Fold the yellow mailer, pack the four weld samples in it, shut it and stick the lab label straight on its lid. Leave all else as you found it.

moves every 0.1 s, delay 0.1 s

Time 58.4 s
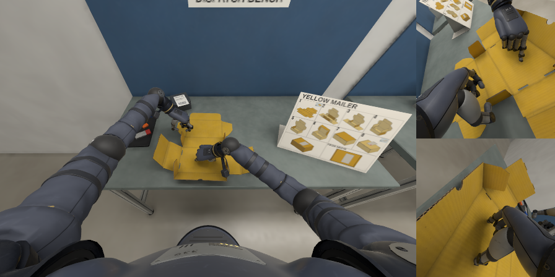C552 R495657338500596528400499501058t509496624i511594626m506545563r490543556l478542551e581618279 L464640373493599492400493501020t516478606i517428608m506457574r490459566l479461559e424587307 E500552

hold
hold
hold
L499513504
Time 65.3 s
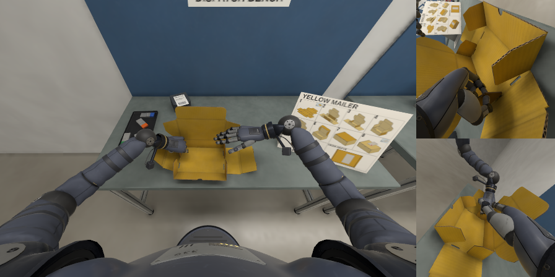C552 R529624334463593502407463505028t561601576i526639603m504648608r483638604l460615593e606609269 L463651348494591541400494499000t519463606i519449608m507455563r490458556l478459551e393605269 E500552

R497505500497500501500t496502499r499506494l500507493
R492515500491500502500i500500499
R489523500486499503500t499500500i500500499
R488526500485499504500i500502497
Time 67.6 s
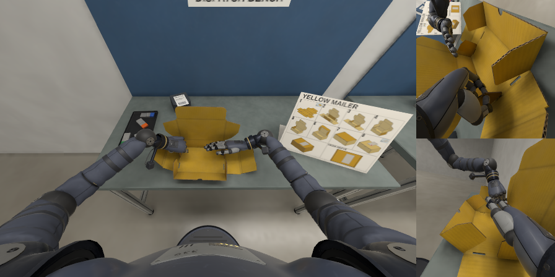C552 R517649332452578460412459524029t555604574i526643597m504653602r482645597l460623585e588617276 L463651348494591541400494499000t518463606i519449608m507455563r490457556l478458551e393605269 E500552

R498515501
R497512501
R497512500l500500499
R497511499
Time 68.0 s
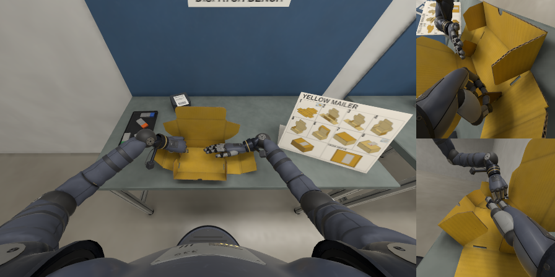C552 R516654333452579461412458523029t555604574i526643597m504653602r482645597l460623585e586617276 L463651348494591541400494499000t518463606i519449608m507455563r490457556l478458551e394605270 E500552

Rl500499501
hold
R499508499l500500501
Rl500499501 Lt500486491i503514490
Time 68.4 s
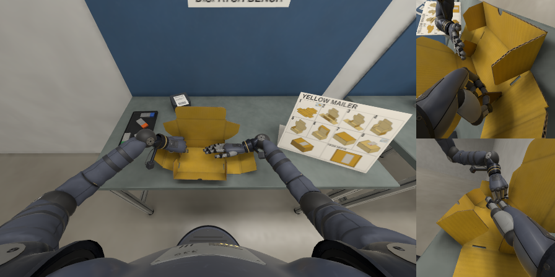C552 R516655333452580464412457522029t555604574i526643597m504653602r482645597l461623585e586618276 L463651348494591541400494499000t518463606i519449608m507455563r490457556l478458551e393605270 E500552

Lt500495497i501505497
Rl499499501 Lt500501500i500499500
Lt500502500i500498500
L498504502t500504500i499497500
R500508498 Lt500505501i499496500
L500501502t499511500i498484500m500501505r500500503l500502504
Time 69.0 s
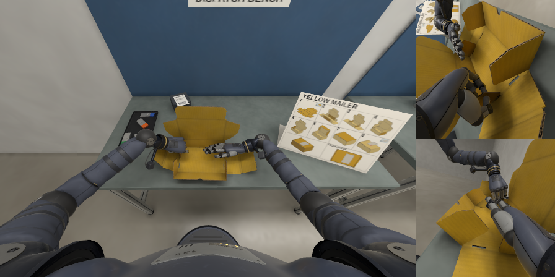C552 R516655333452580464412457522029t555604574i526643597m504653602r482645597l460623585e586618276 L463652348494591541400494499000t518466606i519446608m507455563r490457556l478458551e394605269 E500552

Lt499510501i498484500m500501507r500501504l500501503
Lt499505501i499489500m500501505r500502507l501502505
Lt500501500i500497500m499502507l500500503
L500500503t500501499i500499500m499499510r500499503l500500503
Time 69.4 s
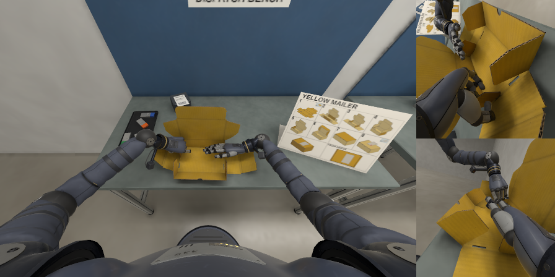C552 R516655333452580464412458522029t555604574i526643597m504653602r482645597l460623585e586618276 L463652348494591541400494499017t517476607i517431608m507457567r490459562l478460556e394605270 E500552

L500486503r500500502l500500502
L499472502t499502500i499498500m500497509r500500502
L499466495499500500500t499502500m500499501l501500501
Rl500499501 L499468485497500500500m500500498r500501501l501500501
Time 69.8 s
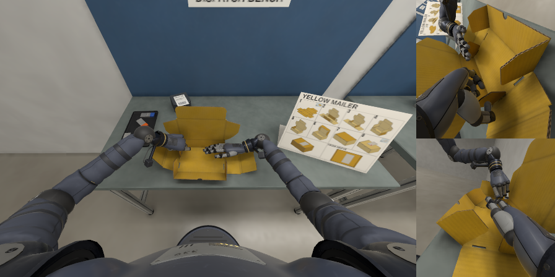C552 R516655333452580464412457522029t555604574i526643597m504653602r482645597l460623585e586618275 L463643347494591541400493499020t517477606i517429608m506456578r490459565l478460558e391602270 E500552

L497478471495500500500
L497489461494500500500m500501498l500501501
L497499459493500500500
L498504464493500500500
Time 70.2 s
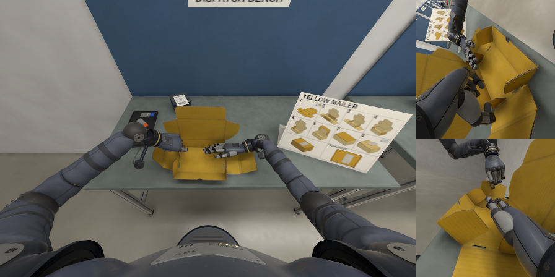C552 R516655333452580464412458522029t555604574i526643597m504653602r482645597l460622586e586618276 L462635333494594535400494499021t516478606i517429608m506456575r490460566l479461559e384598264 E500552

L500505480
Rl500500499 L500503495
L500501501
hold
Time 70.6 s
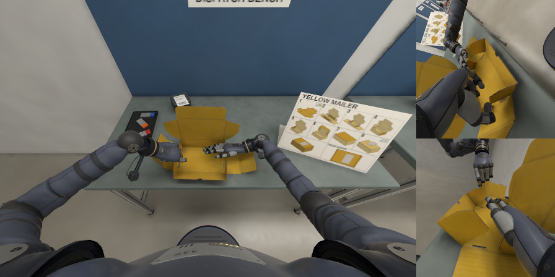C552 R516655333452580463412458522029t555604574i526643597m504653602r482645597l460622585e586618276 L462636325494595530400494499020t516478606i517429608m506457574r490460566l479461559e382597262 E500552

Rl500501499
Rl500500501
Rl499501499 L500500501
Rl499500501 L500499500
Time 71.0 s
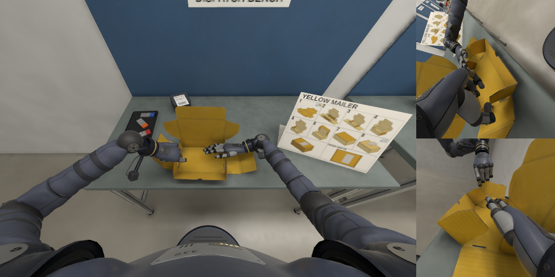C552 R516655333452580464412458522029t555604574i526643597m504653602r482645597l460624584e586618276 L462636325494595530400494500020t516478606i517429608m506457574r490460566l479461559e383597262 E500552

Rl500499502
Rl500498503
Rl500499501
Rl500499501
L502504502
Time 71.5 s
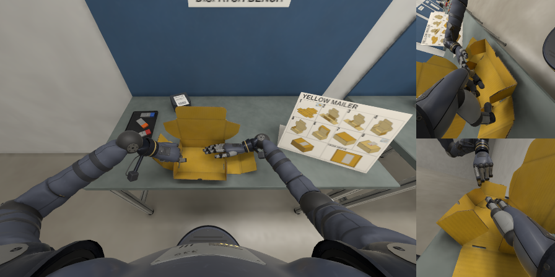C552 R516655333452580463412458522029t555604574i526643597m504653602r482645597l460623585e586618276 L462636324494595530400494500020t516478606i517429608m506457574r490460566l479461559e382597262 E500552

Rl499499500 L505514502
L507522502
Rl499499500 L504520502
Rl500499502 L501513502
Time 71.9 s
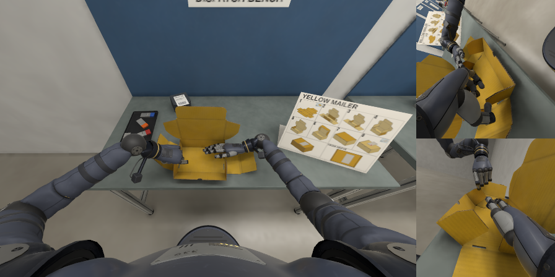C552 R516655333452580463412458522029t555604574i526643597m504653602r482645597l460622585e586618276 L464642325494595530400494500020t516478606i517429608m506457574r490460566l479461559e385600261 E500552

Rl500499502 L500507501
L500503501
Rl500500499
Lt501495500i501505500
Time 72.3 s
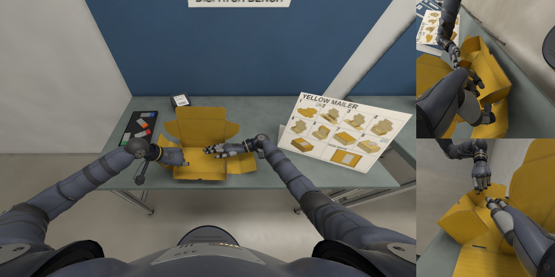C552 R516655333452580463412458522029t555604574i526643597m504653602r482645597l460622586e586618276 L464644325494595530400494500020t516478606i517429608m506457574r490460566l479461559e385601261 E500552

Rl500501499
Li501505500
Lt500498500i500505500
Li500505500
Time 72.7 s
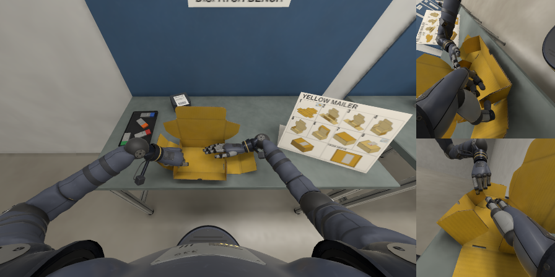C552 R516655333452580463412458522029t555604574i526643597m504653602r482645597l460623584e586618276 L464644325494595530400494500013t517473606i518434608m506457574r490460566l479461559e385601261 E500552

Lt500498500i500505500
Lt501497500i501505500
Rl499499501 Lt501496500i501506500
Lt500496500i501506500
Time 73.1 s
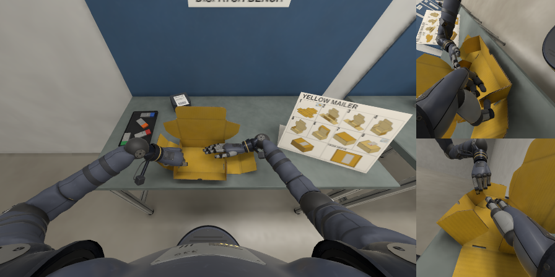C552 R516655333452580463412458522029t555604574i526643597m504653602r482645597l460623585e586618276 L464644325494595530400494500007t518471606i518440608m506457574r490460566l479461559e385601261 E500552

Lt500496500i501506500
Rl500499501 Lt500496500i501506499
Lt500496500
Lt500501499i500501499
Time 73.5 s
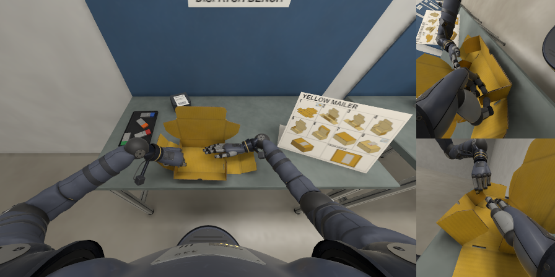C552 R516655333452580463412458522029t555604574i526643597m504653602r482645597l460622585e586618276 L464644325494595530400494500000t518466607i520448608m506457574r490460566l479461559e385601261 E500552

Lt500496497i500504497m500500498r500500499l500500499
L500501504t501489493i502510493m500500497r500500497l501500497
L498504513498500500500t502483490i503515489m500500497
L497506522496500500500t502486492i503511492m500500497r500500497l501499497
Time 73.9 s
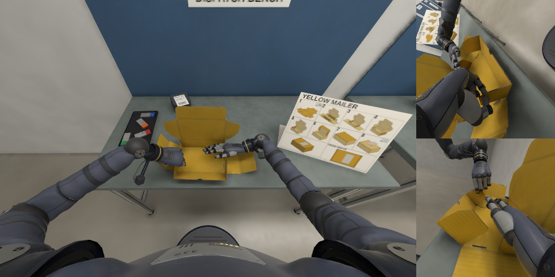C552 R516655333452580463412458522029t555604574i526643597m504653602r482645597l460622586e586618276 L464644326494595530400494500000t518465605i520450606m506456572r490460564l479461558e385601262 E500552

L497510525495500501500t502485491i503513491m500500497r500500497l501499497
L497513524495500501500t502484490i503514490m500500497r500500497
L498515522496500501500t502484491m500500497r500500497l500500498
L500515519497500500500m500500497r500500497l500500498
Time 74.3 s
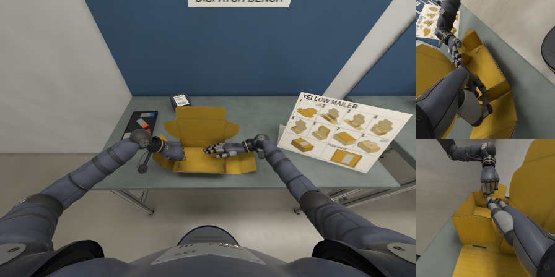C552 R516655333452580463412458522029t555604574i526643597m504653602r482645597l460622586e586618276 L462648335494597523400493500000t518464605i520450606m506456569r491460560l479460554e391602269 E500552

Rl500501500 L500510512498500500500m500500497
L500505506
Lm500500497r499499499l500499499
Rl499500500
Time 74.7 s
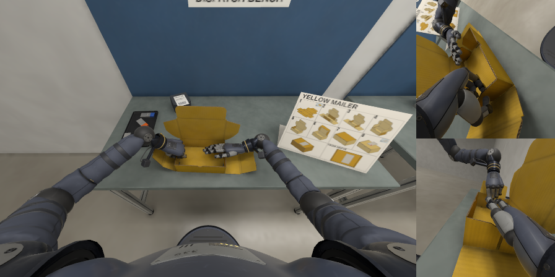C552 R516655333452580463412458522029t555604574i526643597m504653602r482645597l460624585e586618276 L462651339494598520400493501000t518464605i520450606m506456565r491460558l479460552e393603271 E500552

Rl500499501
Rl499500500 Lt502484490m500499499r500499499l500499499
R501509499496500500500l500499501
R500511501501501501500l499500500
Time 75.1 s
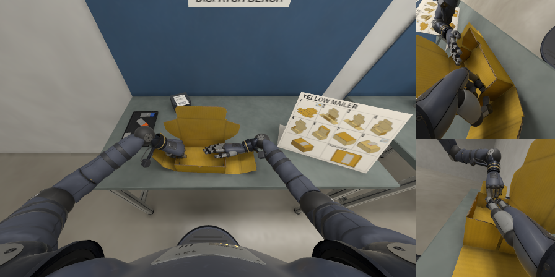C552 R516655333452580464412458522029t555604574i526643597m504653602r482645597l460624584e586618276 L462651339494598520400493501000t518464605i520450606m506455563r490459557l478459551e393603271 E500552

R500513503505501503500 L500502502r500498499
R500513504507502503500
R499513504507502503500l500499501
R499512505507501503500
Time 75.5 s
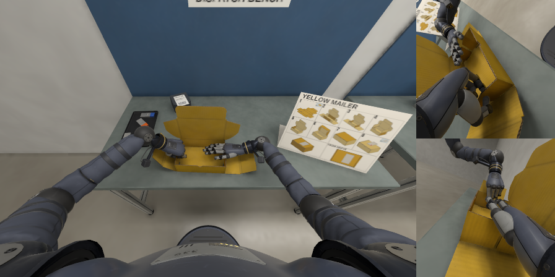C552 R515657335449583478414451516029t555604574i526643597m504653602r482645597l460624584e586620273 L462651339494598520400493501000t518464605i520450606m506455563r490457556l478458551e393603271 E500552

R500511505507501502500
R500510504507501502500
R499509503507500501500t501500500 L500502502
R499510503507500501500l501499500
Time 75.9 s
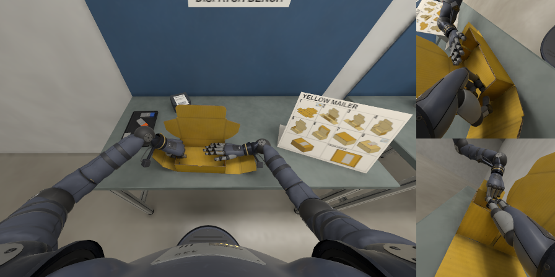C552 R515659338446584490416447509029t555604573i526643597m504653602r482645597l460623585e585621270 L462652339493598520400493501000t518464605i520450606m506455563r490457556l478458551e393603271 E500552

R499510502507500501500t499500501
Rt499499502
Rl500499501
Rl500499500
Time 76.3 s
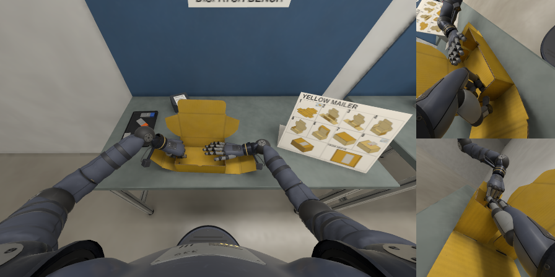C552 R514659339446584495416446506028t554605573i526643597m504653602r482645597l461622585e585621270 L462652339494598520400493501000t518464606i520450606m506455563r490457556l478458551e393603271 E500552

Rt500499503
L500500501t501489495i502509494
Rt500499503l500501500 Lt500497499i500502499
Lt500501500i500499500
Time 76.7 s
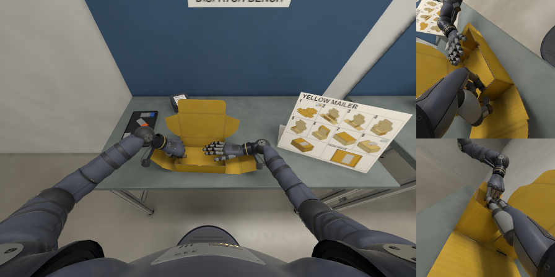C552 R514659339446584495416446506029t556604574i526643597m504653602r482645597l461621585e585621270 L462652339494598520400493501000t518464606i519450607m506455563r490457556l478458551e393603271 E500552

Rt500498502l500501500 Lt501503500i500498500
Rt498499502l500500501 Lt501504500i500497500
Rt501499502 Lt500505500i499493500m500500501r500500501l500500501
Lt499510499i498484500m500501505r500502504l500500503
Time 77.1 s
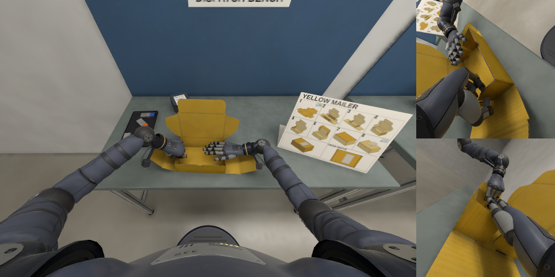C552 R514659339446584496416446506029t553604575i526643597m504653602r482645597l460622585e585621270 L462652339493598521400493500003t518469606i519446607m506455563r490457556l478458551e393603271 E500552

Rl499500500 Lt499507500m500501506r500501503l500501503
Rt502499501 Lt499503501i499491501m500500506r500502506l501502505
Lm500500506l500501503
Rt502499501 L501496502t499501500i499497500m500500505r500500504l500500503
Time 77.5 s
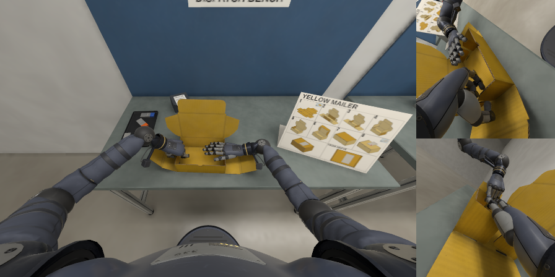C552 R514659339446584496416446506029t556604575i526643597m504653602r482645597l460622586e585621270 L462651339493598521400493500016t517475607i517432608m506456571r490460562l478460556e393603271 E500552

Rt503498501l500501500 L501482502t500502500r500500502l500500502
L499469502t500504500i500496500m500500502r500500502
R500510497497500500500l501500500 L497464502499500498500i500497500r500500502
R500509496495500501500t500499502 L494463502497500496500t499505500i499495500l500500501
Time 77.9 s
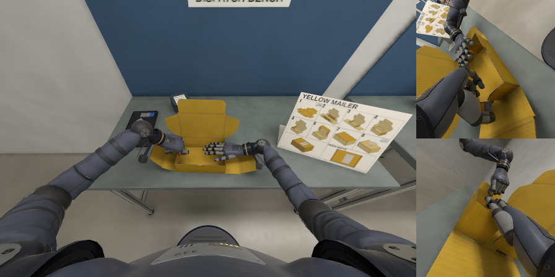C552 R514659339446584495416447507030t557603574i526643597m504653602r482645597l460622586e585621270 L462640339495598521400494500021t517478606i517428607m506456574r490460565l478460558e391599273 E500552

R501508495494500501500 L487463503493500491500t499506500i499495500r500500501
R501508496494500501500l500502497 L481464504491500487500t499505501i499495500
R500508497495500501500t501499500 L478465505490501486500t499507506i499493506l501501501
Rt502499500l499502497 L477468505490501486500t499504504i499495505
